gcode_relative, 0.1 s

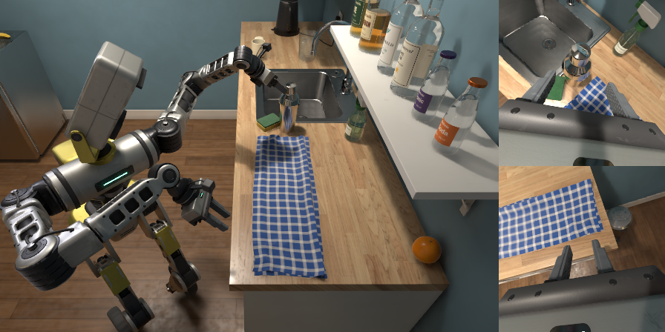R 423 139 1071, 50 43 -75, 65 -76 0, 35. L 135 670 1159, 15 70 -70, 97 -22 -1, 85. Camera 859 -202 1775, -52 52 -68, 71 71 0

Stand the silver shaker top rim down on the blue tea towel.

T2 G91 G1 X-1.0 Y8.5 Z3.8 A1.1 B-0.6 C1.2 S85.3
